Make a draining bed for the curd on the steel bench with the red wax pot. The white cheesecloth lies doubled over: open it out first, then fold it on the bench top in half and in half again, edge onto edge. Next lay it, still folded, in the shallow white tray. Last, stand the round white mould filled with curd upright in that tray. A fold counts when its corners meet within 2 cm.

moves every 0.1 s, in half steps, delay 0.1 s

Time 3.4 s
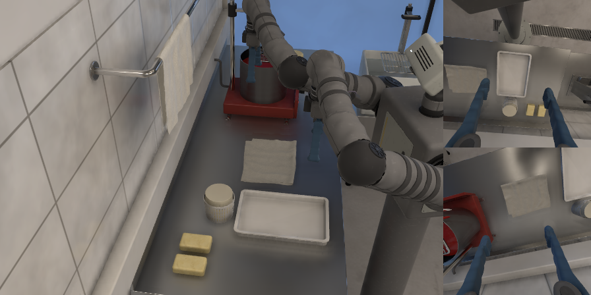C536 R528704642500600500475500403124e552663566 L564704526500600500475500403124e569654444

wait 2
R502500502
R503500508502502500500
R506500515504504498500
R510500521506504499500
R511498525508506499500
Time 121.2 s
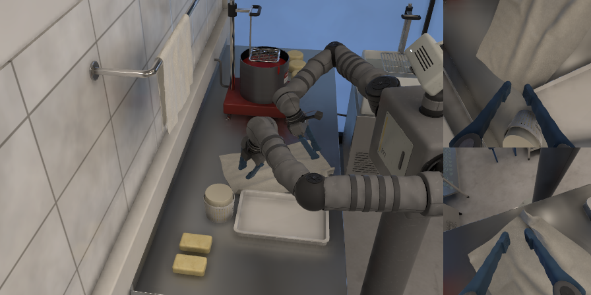C536 R586773609548587485464504407036e613702677 L519768577484594531561534428029e554702477

R374480601525556527500 L592498524493414473500
R372496598527558529500 L594510525493414473500e511508560
R369508596529562531500 L596520525493412473500e513520560
R367518594530564534500 L598528525493412473500e515530560
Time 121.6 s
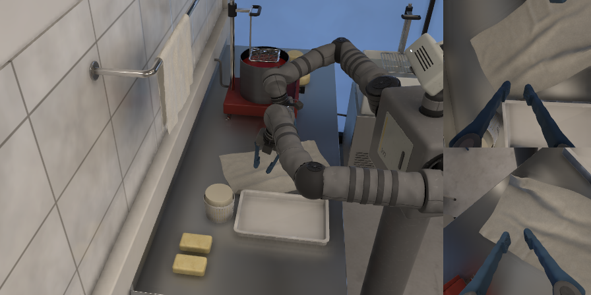C536 R564769626529594485435508424033e617699678 L535767581486597519592520467032e555701485

R369522590530564534500 L594530525493414473500e518532558
R384522580527556531500 L582526521492424477500e517532548
R406518564521546525500 L566520517494438481500
R439512542514530518500 L543512511495460487500
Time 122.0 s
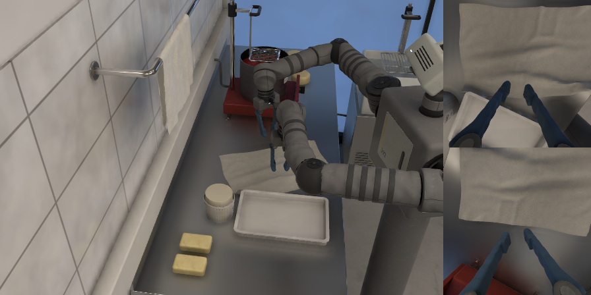C536 R545772640510599493413505451033e614700678 L549772584493599511599506511032e558706495

R468508521 L521506506499478494500
R487504509504506504500
R496502502502502502500 L504502500
hold
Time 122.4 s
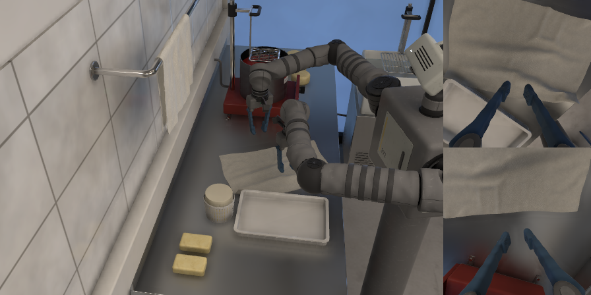C536 R535774647500600500406500466033e612701677 L556774586497600507594500534032e559708498

hold
L500500500
hold
L504500500502506500503
L514500502504516498500
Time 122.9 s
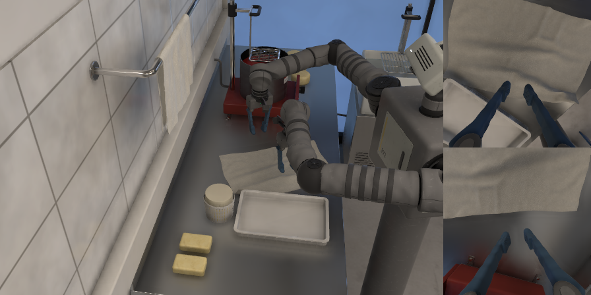C536 R535774647500600500406500467033e612701677 L556774586497600508594500534032e559708498

L528500501508530497509
L546500503515548494500
L560500505519564492515
L568500506523572491500
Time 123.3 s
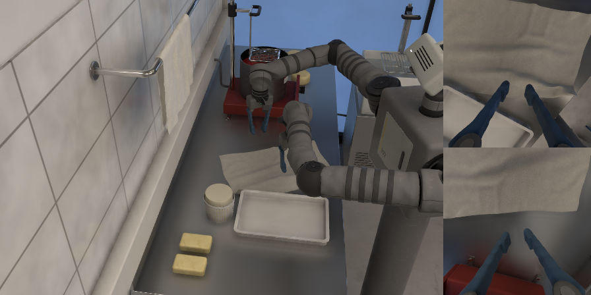C536 R535774647500600500406500467033e613701677 L559774586499599511597498523037e559710495

L572500506525576491507
L574500504525578491500e499536470
L574500504525578491507
L576500504525578491500
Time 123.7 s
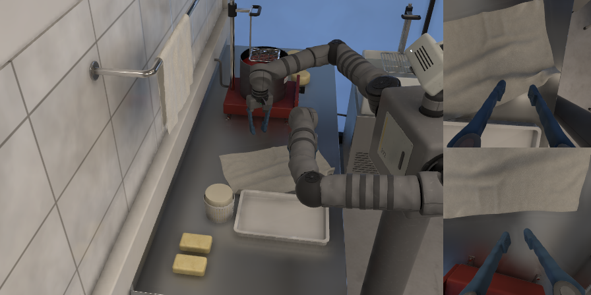C536 R535774647500600500406500467033e613701677 L572774587513597523596493474054e558714489

L574498502523578491506
L572498502523578491500
L564500501521570490503
L554500502519556492500
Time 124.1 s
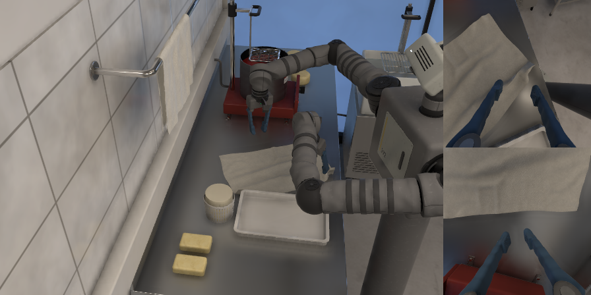C536 R535774647500600500406500467033e613701677 L584774588527593526578495437067e558718488

L536500500513538493500
L520500500506520497500
hold
hold
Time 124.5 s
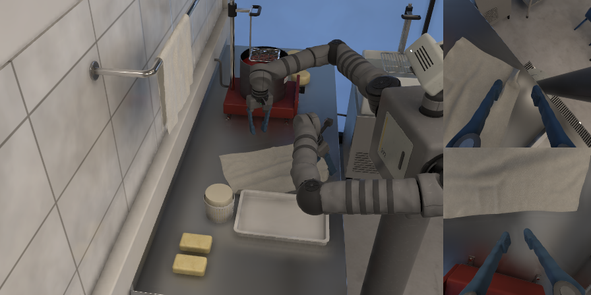C536 R535774647500600500406500467033e612701677 L592774588539589525554500416070e559720489

hold
L497504508500502500496
L494510517500504502488
L490522531498508504500
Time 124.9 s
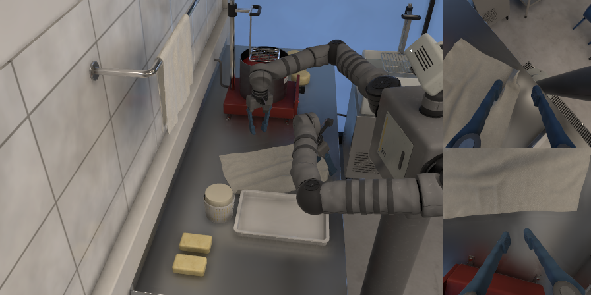C536 R535774647500600500406500467033e612701677 L592774589540588524552500415070e559720489

L488530539497508506486
L490540535498506504500e517512544
L493546525498504504500e515522530
L497548512500502502500
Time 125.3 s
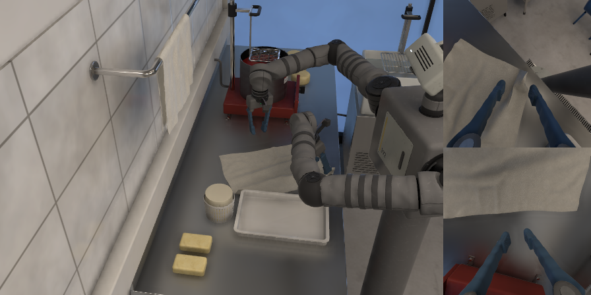C536 R535774647500600500406500467033e612701677 L591780594539590521548499413056e561719496

L497544506
L498536500
L498524500500500502503
L500514500
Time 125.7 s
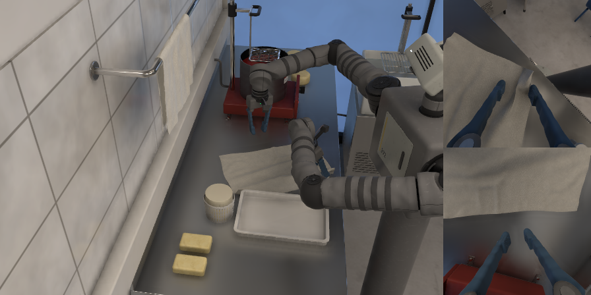C536 R535774647500600500406500467033e612701677 L590787595539590521548500412056e563724499

L502508498500500500510
L503506494
L505506492500500500519
L507508489
